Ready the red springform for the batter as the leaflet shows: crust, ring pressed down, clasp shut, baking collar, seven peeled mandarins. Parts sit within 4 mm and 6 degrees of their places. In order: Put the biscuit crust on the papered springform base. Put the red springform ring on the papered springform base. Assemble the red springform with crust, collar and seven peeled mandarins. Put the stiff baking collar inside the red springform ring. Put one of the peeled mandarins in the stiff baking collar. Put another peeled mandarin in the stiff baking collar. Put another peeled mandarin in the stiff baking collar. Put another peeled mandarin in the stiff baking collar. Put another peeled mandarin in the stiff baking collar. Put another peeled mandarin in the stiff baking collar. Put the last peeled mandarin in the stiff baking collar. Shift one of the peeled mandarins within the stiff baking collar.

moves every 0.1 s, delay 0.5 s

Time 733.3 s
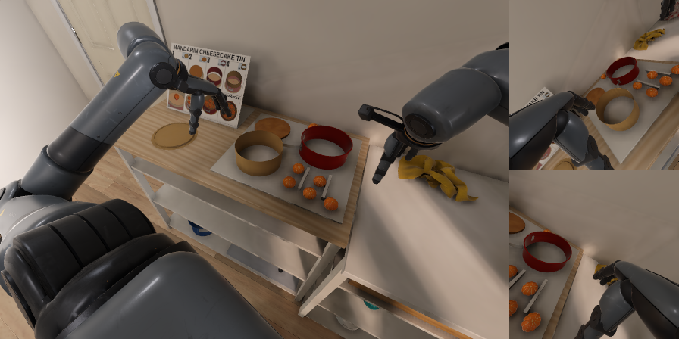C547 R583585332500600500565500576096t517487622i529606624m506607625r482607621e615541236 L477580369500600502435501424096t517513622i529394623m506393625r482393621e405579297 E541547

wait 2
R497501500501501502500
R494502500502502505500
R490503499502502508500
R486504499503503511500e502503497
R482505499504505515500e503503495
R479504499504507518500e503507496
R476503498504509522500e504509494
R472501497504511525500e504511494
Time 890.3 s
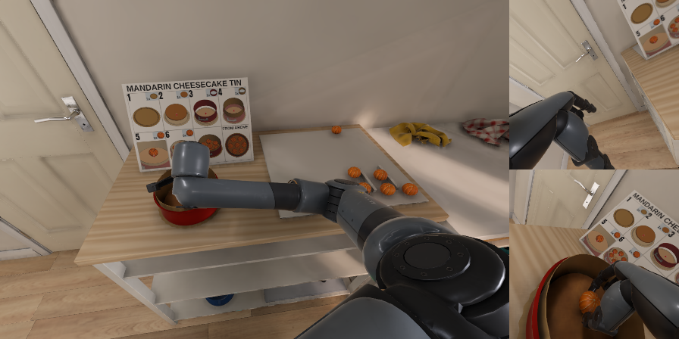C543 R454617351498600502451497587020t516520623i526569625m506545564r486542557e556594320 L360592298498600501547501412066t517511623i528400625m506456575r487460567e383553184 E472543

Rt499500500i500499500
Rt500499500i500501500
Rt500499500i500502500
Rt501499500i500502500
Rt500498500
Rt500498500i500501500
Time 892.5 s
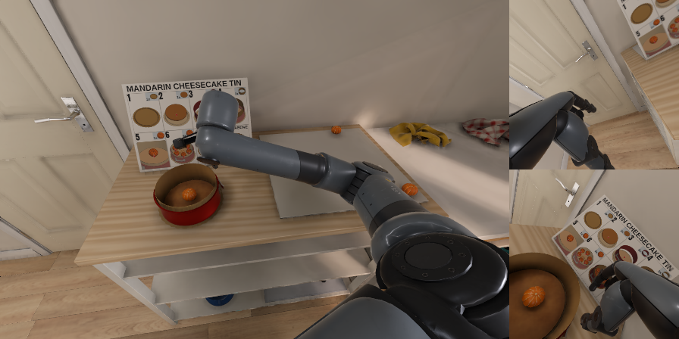C543 R475595365504600507454496589025t517517623i526575625m506544574r487540566e568583323 L360592298498600501547501412066t517511623i528400625m506456575r487460567e383553184 E472543

R540495528503502496500e521486493
R541495529503502495500
R543498528503502495500
R543500527503502496500
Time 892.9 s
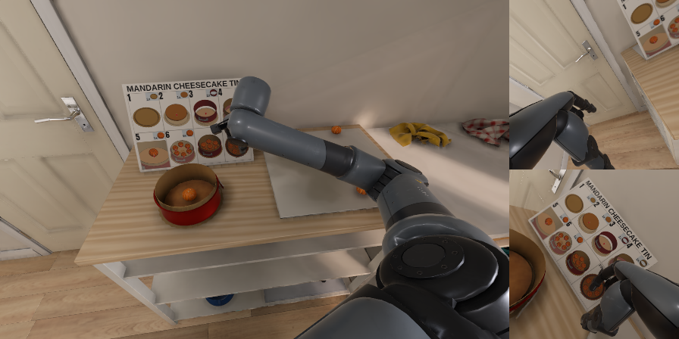C543 R494592378510599511455494589025t517517623i526575625m506543575r487540566e581579320 L360592298498600501547501412066t517511623i528400625m506456575r487460567e383553184 E472543

R543500527503501496500
R543501528503501496500
R542503530503502496500
R542504530503502496500
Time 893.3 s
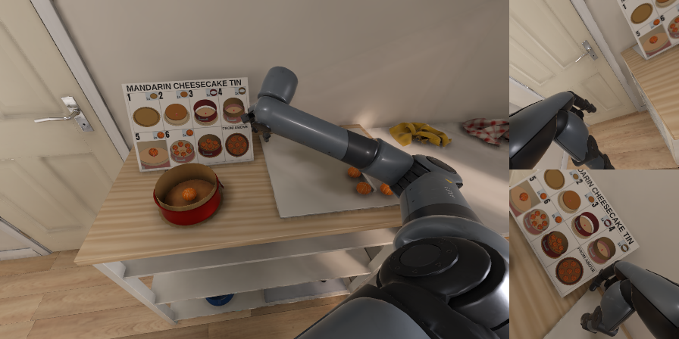C543 R512590391517597515457493590025t517517623i526575625m506543575r487540566e590574316 L360592298498600501547501412066t517511623i528400625m506456575r487460567e383553184 E472543

R544504529503502496500
R544505527503502496500
R543506526503502495500
R541507527503501495500e501496500
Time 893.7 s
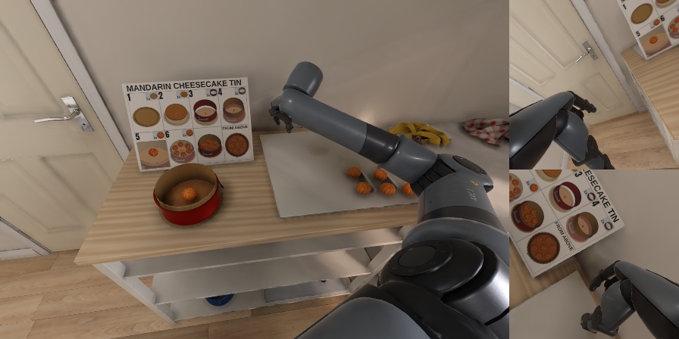C543 R532590403523595519459492591025t517517623i526575625m506543575r487540566e597570312 L360592298498600501547502412066t517511623i528400625m506456575r487460567e383553184 E472543

R539509528503501496500e499497501
R540509529503502496500
R541509530503502496500
R541509530503501496500
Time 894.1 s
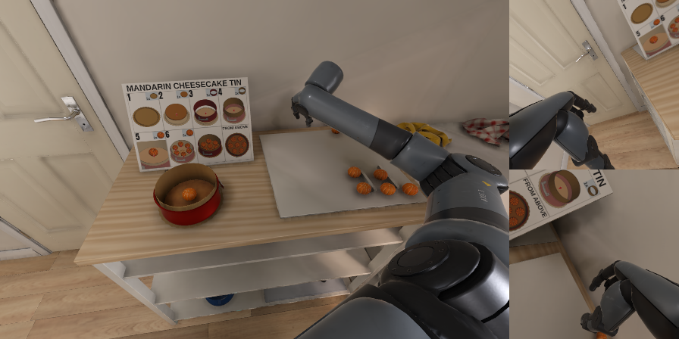C543 R549592414529594521461491592025t517517623i526575625m506543575r487540566e600568310 L360592298498600501547501412066t517511623i528400625m506456575r487460567e383553184 E472543

R542511528503501495500
R539512526503502495500
R536513524503502496500
R527514519503501497500
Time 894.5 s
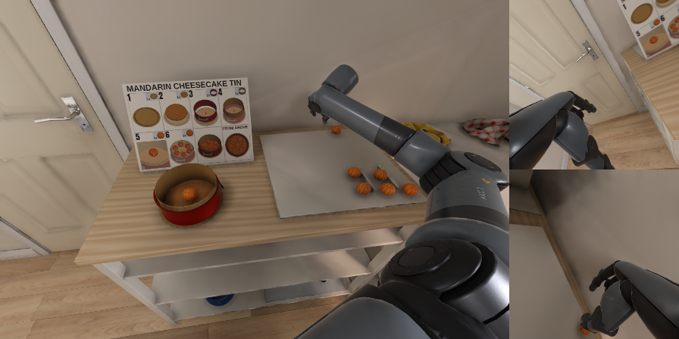C543 R570596428536590524463491592025t517518623i526575625m506543575r487540566e599568312 L360592298498600501547502412066t517511623i528400625m506456575r487460567e383553184 E472543

R515514512
R506511506501500499500
R501506502
hold
